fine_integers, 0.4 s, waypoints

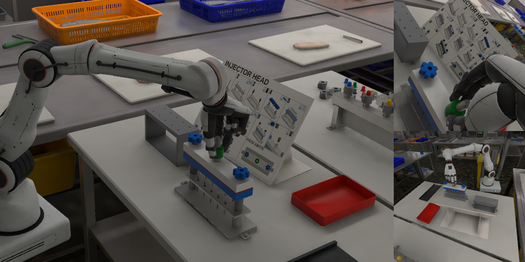R 478 -406 1056, 1 0 -100, 94 33 1, 24, tips 22 41 176, 34 86 178, 9 88 178, -14 61 80, -31 60 72. Base. Camera -519 -1332 1811, 62 63 -46, 72 -69 4
47806,-40627,105600,18102,25550,130,2386,2160,4148,17617,3411,8550,17799,859,8777,17765,-1399,6064,7957,-3138,5960,7228,0,0,0

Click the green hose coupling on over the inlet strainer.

47787,-40648,105874,18144,25613,142,890,2517,6919,16738,3135,7119,17319,782,7396,17162,-1408,6083,7929,-3108,5960,7229,0,-1,0
